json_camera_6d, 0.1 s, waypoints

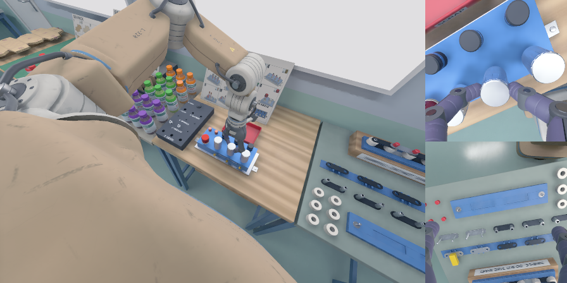R 613 218 207, 0 57 82, -72 -57 40, 126, tips 0 -74 146, 0 74 147. L 78 19 600, 1 57 82, 54 69 -48, 26, tips 0 20 145, 0 -22 146. Base. Head 44 55. Camera 572, 0 -57 -82
{"right": {"position": [0.613, 0.218, 0.207], "rotation": [-0.696, 0.590, -0.409, -0.718, -0.571, 0.398], "gripper": 0.126, "thumb": [0.000, -0.074, 0.146], "index": [0.000, 0.074, 0.147]}, "left": {"position": [0.078, 0.019, 0.600], "rotation": [0.843, -0.446, 0.301, 0.538, 0.692, -0.481], "gripper": 0.026, "thumb": [0.000, 0.020, 0.145], "index": [0.000, -0.022, 0.146]}, "base": [0.000, 0.000, 0.000], "head": [0.769, 0.961]}

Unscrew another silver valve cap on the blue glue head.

{"right": {"position": [0.612, 0.218, 0.206], "rotation": [-0.696, 0.591, -0.408, -0.718, -0.570, 0.398], "gripper": 0.126, "thumb": [0.000, -0.074, 0.146], "index": [0.000, 0.074, 0.147]}, "left": {"position": [0.076, 0.020, 0.599], "rotation": [0.698, -0.589, 0.408, 0.717, 0.573, -0.398], "gripper": 0.011, "thumb": [0.000, -0.015, 0.125], "index": [0.000, 0.027, 0.113]}, "base": [0.001, 0.000, 0.000], "head": [0.762, 0.959]}
